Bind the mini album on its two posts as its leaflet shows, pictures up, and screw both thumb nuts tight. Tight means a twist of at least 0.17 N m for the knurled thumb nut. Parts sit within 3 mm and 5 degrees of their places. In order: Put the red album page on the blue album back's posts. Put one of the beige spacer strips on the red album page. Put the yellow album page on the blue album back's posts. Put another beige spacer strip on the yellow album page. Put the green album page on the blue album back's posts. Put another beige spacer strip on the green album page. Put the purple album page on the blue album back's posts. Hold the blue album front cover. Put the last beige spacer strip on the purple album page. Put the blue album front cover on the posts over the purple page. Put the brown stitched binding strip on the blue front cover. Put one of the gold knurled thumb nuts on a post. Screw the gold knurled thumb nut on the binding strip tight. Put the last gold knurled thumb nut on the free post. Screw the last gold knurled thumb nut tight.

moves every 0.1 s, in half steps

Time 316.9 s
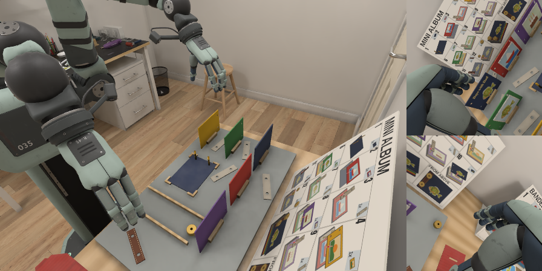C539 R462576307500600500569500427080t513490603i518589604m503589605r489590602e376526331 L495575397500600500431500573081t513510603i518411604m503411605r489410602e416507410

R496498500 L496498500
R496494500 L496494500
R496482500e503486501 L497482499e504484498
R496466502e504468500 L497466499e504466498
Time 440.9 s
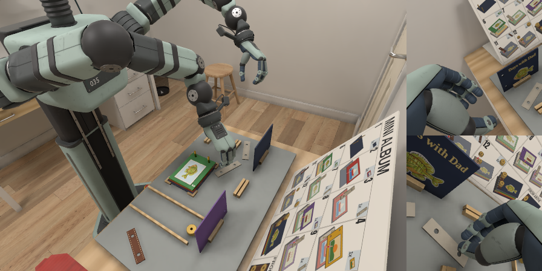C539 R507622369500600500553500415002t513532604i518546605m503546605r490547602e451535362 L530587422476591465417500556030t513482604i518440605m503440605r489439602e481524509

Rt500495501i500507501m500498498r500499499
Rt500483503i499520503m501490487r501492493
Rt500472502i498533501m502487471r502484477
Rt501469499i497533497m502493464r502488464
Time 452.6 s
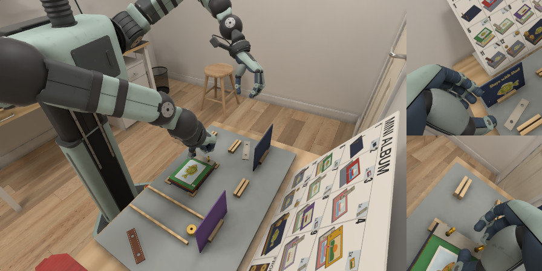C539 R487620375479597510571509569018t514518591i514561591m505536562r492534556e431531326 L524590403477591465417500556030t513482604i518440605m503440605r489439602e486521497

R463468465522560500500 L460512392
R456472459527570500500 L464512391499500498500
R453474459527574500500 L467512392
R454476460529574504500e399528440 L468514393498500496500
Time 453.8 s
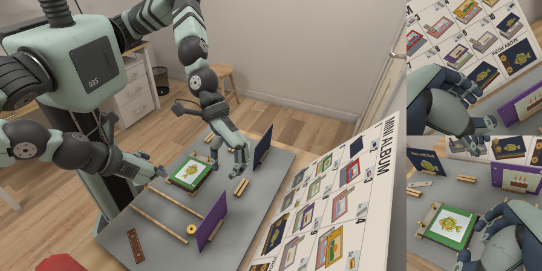C539 R460604352518558579575545451018t514518591i514561591m505536562r492534556e373543302 L504600337479591464418503556030t513482604i518440605m503440605r489439602e484529435

R457476468550544542500 L482522449
R459476467552538546500 L487522469
R460480468553530550500 L493518486
R460482468556526550500 L497510495
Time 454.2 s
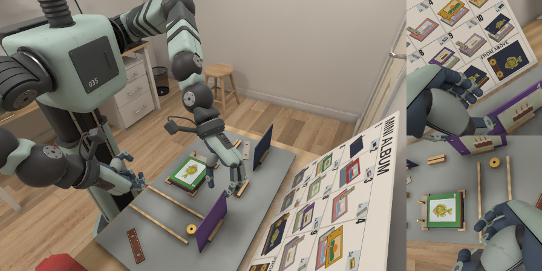C539 R452599345525532591540583460018t514518591i514561591m505536562r492534556e363549303 L501605330480591463418504556030t513482604i518440605m503440605r489439602e480534427

R461482470558522550500
R463482474553520545500
R465482479546518540500
R472486485533512531500
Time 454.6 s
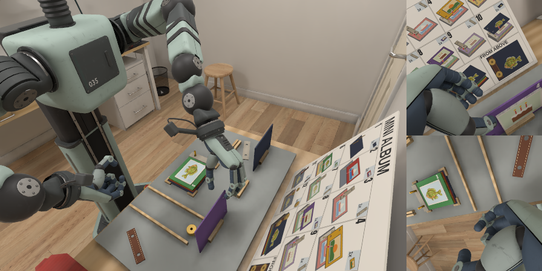C539 R445595339534506594508599491018t514518591i514561591m505536562r492534556e359552304 L501605330480591463418505556030t513482604i518440605m503440605r489439602e480534426

R479490490524508522500
R489494496512504512500
R496496500504502505500
hold
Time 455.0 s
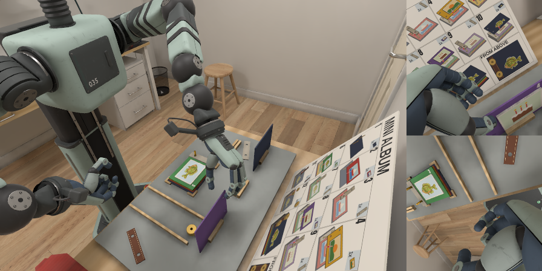C539 R443594338536500593500600500018t514518591i514561591m505536562r492534556e359553304 L501605330480591463418505556030t513482604i518440605m503440605r489439602e480534426

hold
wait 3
R499498507 L498500505
L499500507
hold
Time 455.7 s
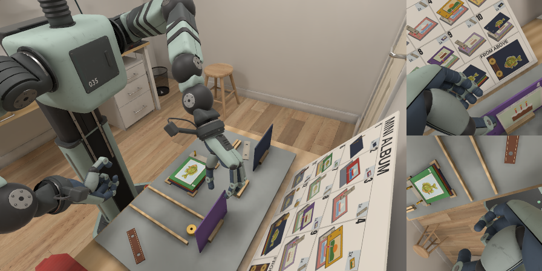C539 R443594338536500593500600500018t514518591i514561591m505536562r492534556e359553304 L501605330480591463417505556030t513482604i518440605m503440605r489439602e480534427

hold
R499500503
hold
Rt500498503i500503505m500500504
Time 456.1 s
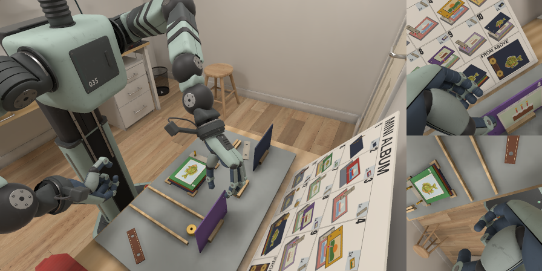C539 R443594338536500593500600500018t514518591i514561591m505536562r492534556e359553304 L501605330480591463417505556030t513482604i518440605m503440605r489439602e480534427

Rt500491510i500512512m499502518r500499511 L499498503
Rt501480513i501521513m498519536r499507531
Rt501476509i503520507m498546537r497537545
Rt499481502i504514500m499545523r498552534
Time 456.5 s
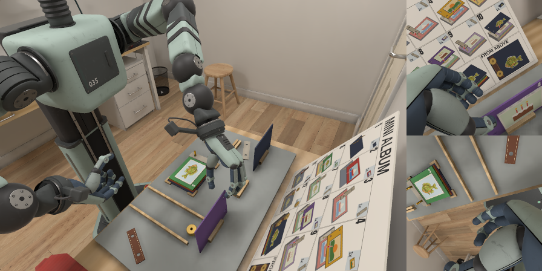C539 R443594339536500593500600500057t515499604i515582605m503555599r491541589e359553304 L501605330480591463418505556030t513482604i518440605m503440605r489439602e480534427

Ri503507499m500534506r499544514
Rm500516500r500523500
Rr500511498
hold
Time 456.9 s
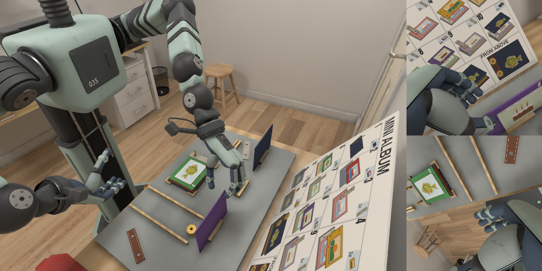C539 R443594338536500593500600500080t513490603i517590604m503589606r489587603e359553304 L501605330480591463418505556030t513482604i518440605m503440605r489439602e480534427

Li500501500m500501500r500501500
L496504500t500496500i500504500m500504500r500504500
L492514493t500495500i500505500m500505500r500505500
L487528486i500505500m500506500r500505500
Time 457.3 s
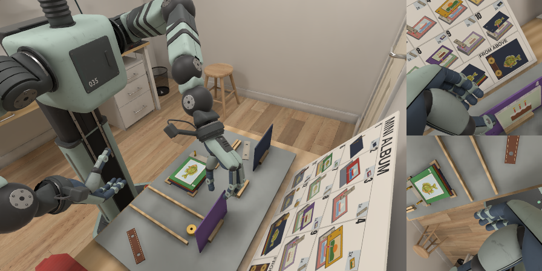C539 R443594339536500593500600500080t513489603i517589604m503590606r489590602e359553304 L501607330480591463417505556024t513479604i518443605m503443606r489442602e480536425

L486538480498498501500t500496500i500504500r500504500
L487538482t500501500i500501500m500501500
L489528487t500496499i500503499m500502499
L496514495500500500500t499500500i500501500m500501500
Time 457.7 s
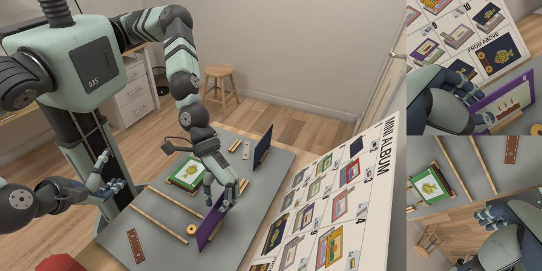C539 R443594338536500593500600500080t513489603i517589604m503590606r489590602e359553304 L498614325480590462417504556018t513477604i518446605m503446605r489446602e478542421

Lt500499500i500501500m500501500
Lt500494499i500504499m500502499
Lt500500501i500501500m501500500r500501500
Lt500498500i500503500m500503500r500504500
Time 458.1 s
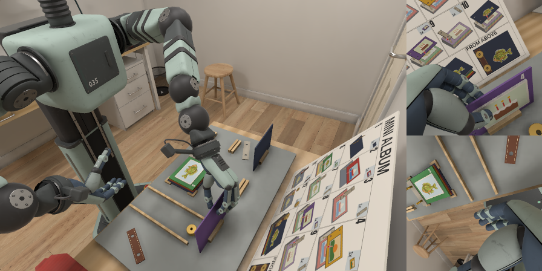C539 R443594339536500593500600500080t513489603i517589604m503590606r489590602e359553304 L498615325479590463417504556011t513473604i518449605m503448605r489446602e477542421

Lt500498501i500503501m500504501r500505500
Lt500496500i500504500m500505500r500506500
Lt500496500i500505500m500505500r500506500
Lt500495500i500506500m500505500r500506500
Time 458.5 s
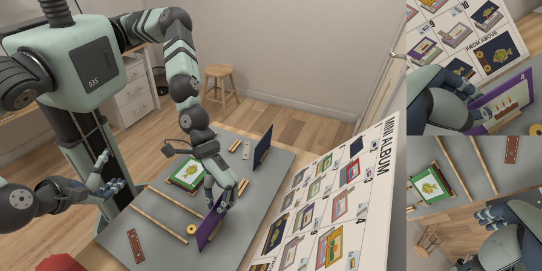C539 R443594338536500593500600500080t513489603i517589604m503590606r489590602e359553304 L498615325479590463417504556005t513470604i518453605m504453605r489453602e477542421

Lt500496500i500505500m500505500r500505500
Lt500496499i500502499m500501499r501502499
Lt501489496i499505497m500502498r501503499
Lt502483493i499507496m500503497r501504498
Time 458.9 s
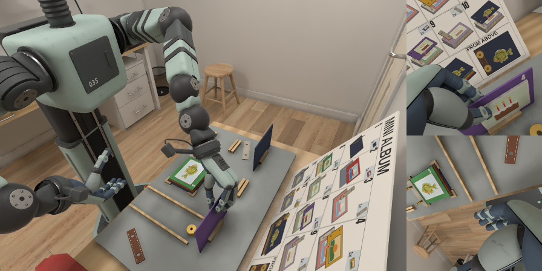C539 R443594338536500593500600500080t513489603i517589604m503590606r489590602e359553304 L498615325479590463417504556002t513469605i518455605m503455605r489455603e477542421

Lt502483493i499508496r500503499
L497498504t502483493i499510496m500505498r501504498
hold
Lm501506498
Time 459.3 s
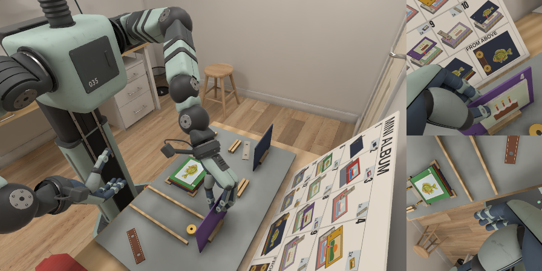C539 R443594338536500593500600500080t513489603i517589604m503590606r489590602e359553304 L498615325479590463417504556000t513468604i517456605m503455605r490455603e477542421

hold
hold
L499494503
L499492503
L497484504
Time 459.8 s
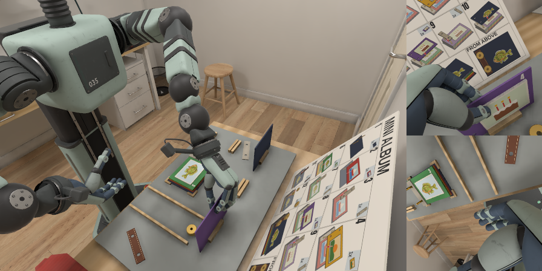C539 R443594338536500593500600500080t513489603i517589604m503590606r489590602e359553304 L498614325479591463417504556000t513468604i516456605m504455605r490455603e477542421

L498476505
L498470510500498504500
L498468514503498510500
L496470524507496519500t501484494m500504498r500501500
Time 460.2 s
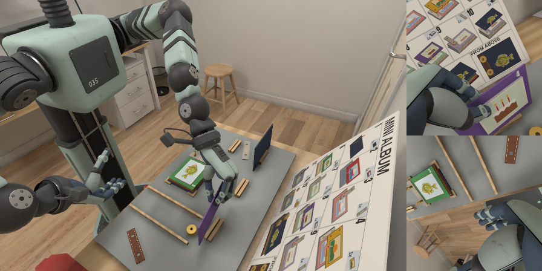C539 R443594339536500593500600500080t513489603i517589604m503590606r489590602e359553304 L498608327476590464416499555000t514468604i516455605m504456605r490458602e478538422

R499498503 L496474533511494526500
L494480538513492536500
L494486543514490542500
L494488547516488546500
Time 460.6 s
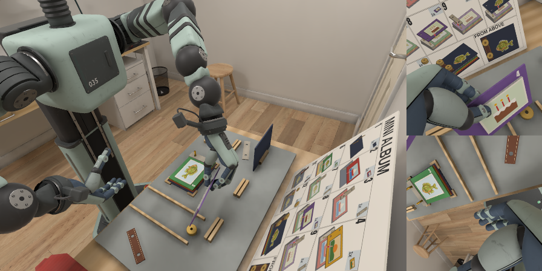C539 R443594338536500593500600500080t513489603i517589604m503590606r489590602e359552304 L496605335454584470417472548000t514468604i516455605m504456605r490457602e480535426

Rt500502501 L495488549517488548500
R504498503t500509501i500496501m500496499r500496500 L491488549517490548500
R511498504500498500500t500512501i500493501m500493499r500493500 L493488548517490548500
R524498504500494500500t500513501i500491501m500490500r500491500 L493490548517488548500
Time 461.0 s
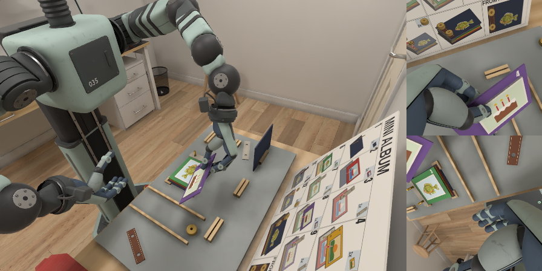C539 R445594339535500594500600500072t513499604i517583605m503584605r489584602e360551303 L494602344430567475429439536000t514468604i516455605m504456605r490457602e483536429

R539500503500492500500t499511500i500490500m500490500r500490500 L493492553517488548500t500484493
R555502504500490500500t499511500i500490500m500489500r500489500 L493492553517488548500
R565502510500488500500t500511500i500489500m500489500r500489500 L492492551517490548500
R570502510500486500500t500510500i500489500m500489500r500489500 L492492551516490546500
